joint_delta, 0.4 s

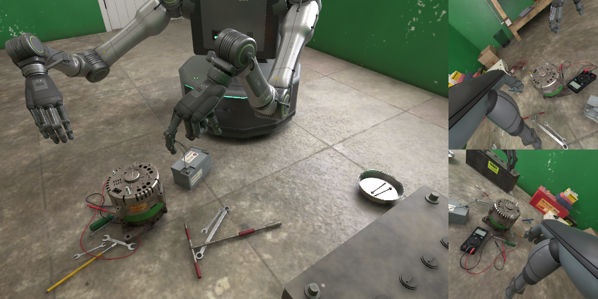R joints 36 48 89 70 -91 -27, 679 -429 292, 0 1 -100, 71 70 0, 114, tips 18 -13 147, 25 124 148, 5 125 149, -15 125 145, -33 123 122. L joints 54 -1 93 24 -107 -13, 713 27 336, 1 -1 -100, -72 69 -1, 114, tips 18 13 147, 28 -124 148, 8 -125 149, -12 -48 78, -25 -46 71. Torso joints 27. Camera 1265 258 761, -76 -21 -62, -24 97 -3

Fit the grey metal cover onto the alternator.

R500500500499500500500 L480524547505474528500t500500500i500500500m500500500r500500500l500500500
